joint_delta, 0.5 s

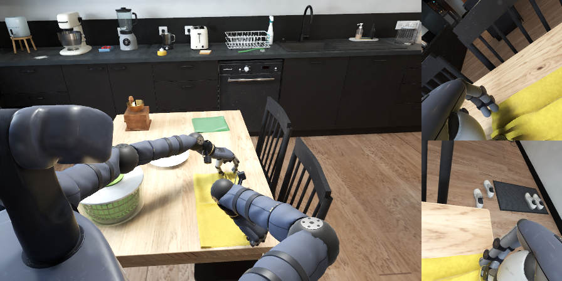R joints 86 7 -104 84 -115 99 -23, 554 -26 770, 15 15 -98, 27 -96 -10, 0, tips 15 37 124, 24 47 124, 6 46 124, -10 43 58, -22 41 52. L joints 76 27 -85 34 112 -36 -43, 786 263 770, 20 -4 -98, -82 54 -19, 35, tips 15 -22 124, 24 -72 125, 6 -72 125, -10 -40 64, -21 -39 60. Torso joints 577. Camera -8 -354 1488, 65 58 -49, 66 -75 -1

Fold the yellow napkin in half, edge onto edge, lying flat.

R500500500499500500499500t500505498i498496498m500499499r500499499l500500500 L499499501498501500498504t500503500i500500501m500499500r500500502l501500499
